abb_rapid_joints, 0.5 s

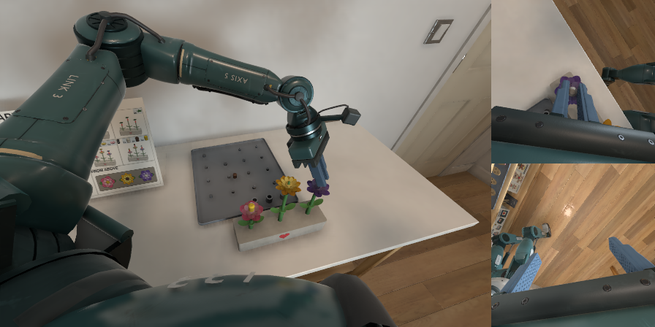R joints 121 1 82 107 59 87 70, 229 -542 1149, 0 0 -100, 0 -100 0, 110. L joints 107 30 -111 100 -59 50 -37, 449 5 1020, -4 -50 -87, -100 7 0, 14. Torso joints 425. Base. Head 26 44. Camera 103 36 1356, 65 31 -70, 44 -90 0
T_ROB_R: MoveAbsJ [120.8,0.8,82.1,107.5,58.5,87.3,70.3], vmax, fine, tool0;
T_ROB_R: g_MoveTo 110.0;
T_ROB_L: MoveAbsJ [106.7,29.7,-111.4,99.8,-59.2,49.7,-37.2], vmax, fine, tool0;
T_ROB_L: g_MoveTo 13.7;
Set_torso [424.5];
Set_base [0.0,0.0,0.0];
Set_head [25.9,44.1];

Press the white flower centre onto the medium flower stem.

T_ROB_R: MoveAbsJ [120.7,0.8,82.2,107.5,58.6,87.2,70.3], vmax, fine, tool0;
T_ROB_L: MoveAbsJ [106.8,29.4,-112.5,99.7,-58.9,48.6,-37.7], vmax, fine, tool0;
T_ROB_L: g_MoveTo 8.7;
Set_base [0.1,-0.2,0.0];
